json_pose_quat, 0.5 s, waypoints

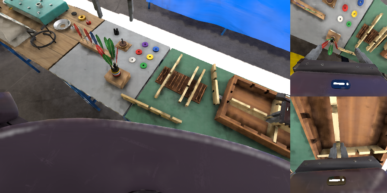R 367 -558 71, 0 0 -100, 93 -37 0, 12. L 564 196 365, 0 0 -100, 0 -100 0, 110. Base. Camera 116 7 656, 42 7 -91, 17 -99 0
{"right": {"position": [0.367, -0.558, 0.071], "rotation": [0.001, -0.827, -0.562, 0.002], "gripper": 0.012}, "left": {"position": [0.564, 0.196, 0.365], "rotation": [0.001, -1.000, 0.000, 0.001], "gripper": 0.110}, "base": [0.000, 0.000, 0.000]}

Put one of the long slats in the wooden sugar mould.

{"right": {"position": [0.367, -0.558, 0.060], "rotation": [0.000, -0.827, -0.562, -0.002], "gripper": 0.000}}
